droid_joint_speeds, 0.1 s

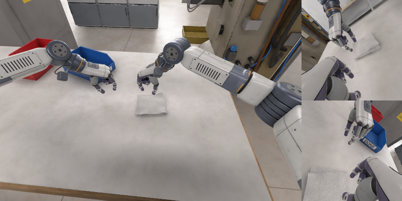R joints 77 17 -75 79 82 -64 -8, 590 55 52, -4 -2 -100, 39 92 -4, 24, tips 15 20 125, 15 74 125, 6 44 74, -10 40 66, -21 39 59. L joints 86 57 -93 87 125 -53 -56, 581 226 52, 4 -14 -99, -30 94 -15, 20, tips 15 -22 125, 15 -71 126, 6 -43 74, -10 -40 66, -21 -39 59. Torso joints 640. Base. Camera 129 6 488, 68 5 -73, 8 -100 0

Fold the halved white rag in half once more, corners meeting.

[-0.09, -0.20, 0.21, -0.59, 0.63, -0.34, -1.62, 0.75, 0.000, 0.000, 0.000, 0.000, 0.000, 0.000, 0.000, 0.000, 0.000, 0.000, 0.000, 0.000, 0.000, 0.000, 0.000, 0.00, 0.00, 0.00, 0.00, 0.00, 0.00, 0.00, 0.79, 0.000, 0.000, 0.000, 0.000, 0.000, 0.000, 0.000, 0.000, 0.000, 0.000, 0.000, 0.000, 0.000, 0.000, 0.000, 0.000, 0.000, 0.000, 0.00]
